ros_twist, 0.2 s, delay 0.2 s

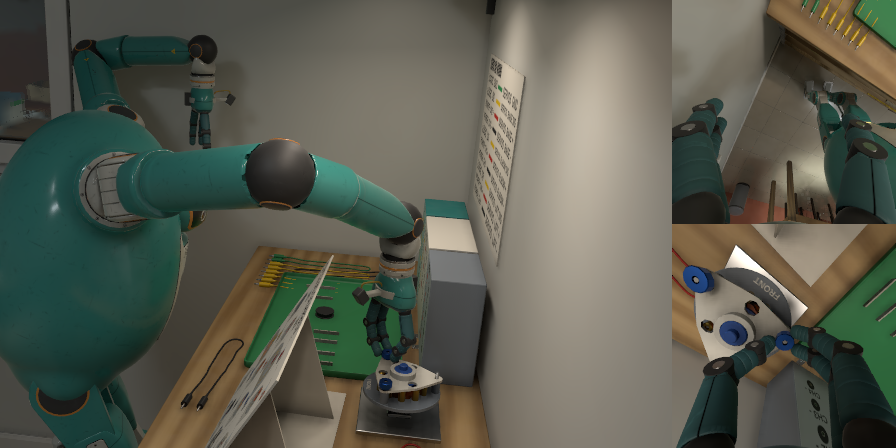R 452 -378 100, 0 0 -100, -28 96 0, 16, tips 0 -17 146, 12 15 147, -12 15 146. L 253 376 298, 0 0 -100, 0 -100 0, 126, tips 0 75 145, 12 -74 147, -12 -74 147. Base. Camera -51 -1385 691, 34 89 -31, 94 -34 7

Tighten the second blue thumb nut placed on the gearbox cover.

right_twist: {linear: {x: 0.003, y: 0.005, z: -0.003}, angular: {x: 0.00, y: 0.00, z: 2.17}}
right_gripper: {position: 0.023}
right_thumb: {thumb_x: 0.000, thumb_y: 0.000, thumb_z: 0.000}
right_index: {index_x: 0.000, index_y: 0.000, index_z: 0.000}
right_middle: {middle_x: 0.000, middle_y: 0.000, middle_z: 0.000}
left_twist: {linear: {x: 0.000, y: 0.000, z: 0.000}, angular: {x: 0.00, y: 0.00, z: 0.00}}
left_gripper: {position: 0.126}
left_thumb: {thumb_x: 0.000, thumb_y: 0.000, thumb_z: 0.000}
left_index: {index_x: 0.000, index_y: 0.000, index_z: 0.000}
left_middle: {middle_x: 0.000, middle_y: 0.000, middle_z: 0.000}
cmd_vel: {linear: {x: 0.000, y: 0.000}, angular: {z: 0.00}}
